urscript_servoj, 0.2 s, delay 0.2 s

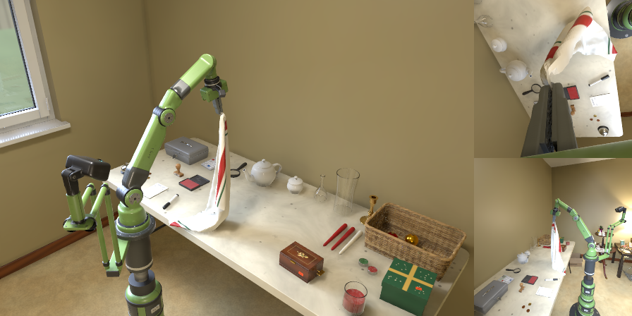R joints -38 28 29 -54 140 34, 351 277 558, 18 15 -97, -74 -63 -24, 2. Camera 363 -1301 1153, 3 89 -45, 100 -4 0
servoj([-0.6668, 0.4883, 0.5130, -0.9412, 2.4471, 0.5966])
rq_move(249)

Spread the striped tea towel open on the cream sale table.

servoj([-0.7030, 0.3546, 0.5685, -0.8196, 2.2664, 0.6626])
rq_move(244)
